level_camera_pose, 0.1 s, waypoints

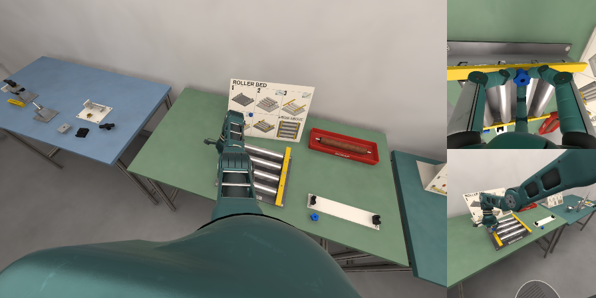R 34 776 486, 18 97 16, 68 -24 69, 25, tips 0 -19 150, 18 11 151, -18 11 151. Base. Camera 861, 0 83 56, 100 0 0
R508694371518597516568476569025t500500500i500500500m500500500 B500500500

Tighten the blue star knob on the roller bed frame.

R509694372525597501597475505022t500531479i461478466m538478467
